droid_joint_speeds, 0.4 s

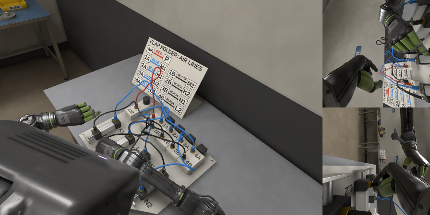R joints 34 14 -66 103 16 -37 -29, 446 142 68, 72 24 -66, -11 97 24, 0, tips 8 35 123, 16 55 125, 6 45 62, -10 43 56, -22 41 51. L joints 16 61 -26 107 -30 31 37, 503 201 206, 84 -42 -34, 24 85 -47, 17, tips 15 -24 125, 15 -70 125, 7 -44 74, -10 -40 66, -21 -39 59. Torso joints 461. Base. Camera -16 -129 826, 70 8 -71, 17 -98 6

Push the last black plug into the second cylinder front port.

[0.00, 0.00, 0.00, 0.02, 0.00, -0.02, 0.00, 1.00, 0.000, 0.000, 0.000, 0.000, 0.000, 0.000, 0.000, 0.000, 0.000, 0.000, 0.000, 0.000, 0.000, 0.000, 0.000, 0.00, 0.00, 0.00, 0.01, 0.00, -0.01, 0.00, 0.82, 0.000, 0.000, 0.000, 0.000, 0.000, 0.000, 0.000, 0.000, 0.000, 0.000, 0.000, 0.000, 0.000, 0.000, 0.000, 0.000, 0.000, 0.000, 0.000]
